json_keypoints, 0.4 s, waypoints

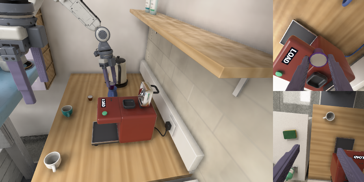R 548 -266 464, 0 0 -100, 0 100 0, 80. L 740 72 266, 16 -18 -97, 74 68 0, 39. Camera 701 -587 666, 22 80 -55, 98 -20 10
{"right": {"points": [548.0, -265.9, 584.4, 548.0, -315.9, 464.4, 547.9, -215.9, 464.4]}, "left": {"points": [720.6, 93.8, 382.4, 761.6, 92.2, 265.9, 718.4, 52.5, 266.0]}}

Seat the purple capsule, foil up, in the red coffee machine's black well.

{"right": {"points": [547.9, -265.9, 584.5, 547.9, -315.9, 464.5, 547.9, -215.9, 464.5]}, "left": {"points": [763.9, 10.8, 389.5, 799.3, 25.3, 273.2, 784.3, -21.2, 273.1]}}
